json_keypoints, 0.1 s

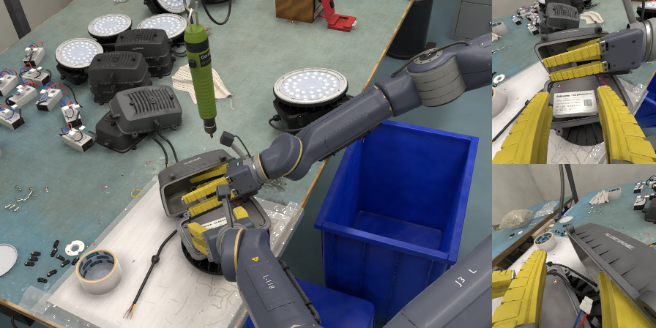R 744 358 90, 68 66 -33, 54 -75 -38, 88. L 635 393 95, 71 -41 -57, -50 -86 0, 77. Camera 80 889 964, 49 -53 -69, -78 -62 -8
{"right": {"points": [662.6, 279.6, 129.8, 714.9, 398.9, 110.7, 773.3, 317.8, 69.7]}, "left": {"points": [549.7, 443.0, 163.0, 610.7, 351.4, 94.9, 659.6, 435.1, 95.0]}}

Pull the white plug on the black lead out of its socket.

{"right": {"points": [663.1, 280.0, 128.8, 715.6, 399.0, 109.5, 773.8, 318.1, 68.8]}, "left": {"points": [548.6, 443.3, 163.6, 614.7, 361.6, 94.9, 652.3, 425.3, 95.1]}}
